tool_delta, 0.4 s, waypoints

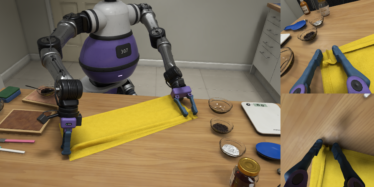R -247 582 570, -10 94 -33, -36 27 89, 29. L 230 582 792, 29 42 -86, -95 0 -32, 30. Camera 1356, 1 53 85, 100 -2 0

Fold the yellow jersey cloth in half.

R500501501500500500501 L500500500501500500500
